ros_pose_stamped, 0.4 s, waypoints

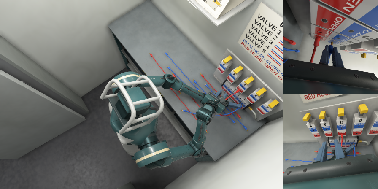R 529 -46 347, 81 40 -44, 44 -90 0, 21. L 675 -112 115, 77 -62 16, -4 20 98, 12. Base. Camera 104 -274 1393, 1 36 -93, 93 -34 -12
right_pose: {position: {x: 0.5287, y: -0.0455, z: 0.3467}, orientation: {x: -0.825, y: -0.195, z: -0.516, w: 0.119}}
right_gripper: {position: 0.0214}
left_pose: {position: {x: 0.6748, y: -0.1123, z: 0.1152}, orientation: {x: 0.566, y: 0.318, z: 0.284, w: 0.706}}
left_gripper: {position: 0.0115}
base: {forward: 0.0000, left: 0.0000, turn_left: 0.000}

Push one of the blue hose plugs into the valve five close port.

right_pose: {position: {x: 0.5184, y: -0.0390, z: 0.3383}, orientation: {x: -0.818, y: -0.234, z: -0.507, w: 0.139}}
left_pose: {position: {x: 0.6905, y: -0.1068, z: 0.1142}, orientation: {x: 0.566, y: 0.319, z: 0.284, w: 0.706}}
left_gripper: {position: 0.0001}
